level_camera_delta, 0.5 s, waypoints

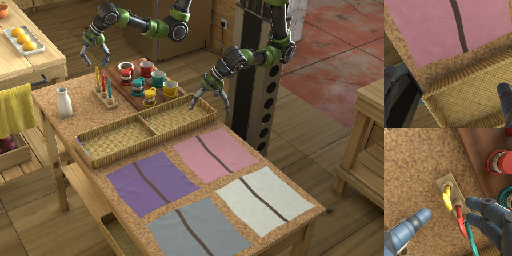R -387 1014 1754, 0 100 0, 98 0 22, 45, tips 0 -31 145, 12 31 146, -12 31 146. L 106 1057 1495, -5 100 -2, -100 -5 -8, 126, tips 0 75 145, 12 -74 147, -12 -74 147. Base. Camera 1183, 2 61 79, 100 -3 0

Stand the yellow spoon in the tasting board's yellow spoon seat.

R499536500500500500501t500500500i500500500m500500500 L500500500 B500500500
